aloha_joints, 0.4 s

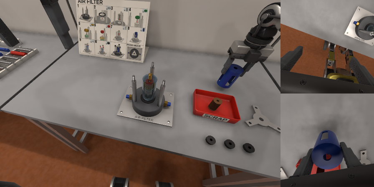R joints 95 48 -99 68 -85 86 -152, 540 -349 101, 0 0 -100, -14 -99 0, 58. L joints -16 133 43 114 -44 89 -134, 331 229 314, 0 0 -100, 0 -100 0, 110. Torso joints 408. Base. Head 5 50. Camera 117 7 427, 64 6 -77, 9 -100 0
[-0.276, 2.330, 0.747, 1.993, -0.771, 1.549, -2.332, 1.00, 1.656, 0.835, -1.728, 1.195, -1.480, 1.505, -2.646, 0.53, 0.408, 0.000, 0.000, 0.000, 0.086, 0.873]

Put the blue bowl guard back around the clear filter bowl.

[-0.276, 2.329, 0.747, 1.994, -0.771, 1.549, -2.332, 1.00, 1.736, 0.828, -1.699, 1.183, -1.463, 1.608, -2.649, 0.37, 0.408, 0.000, 0.000, 0.000, 0.086, 0.871]
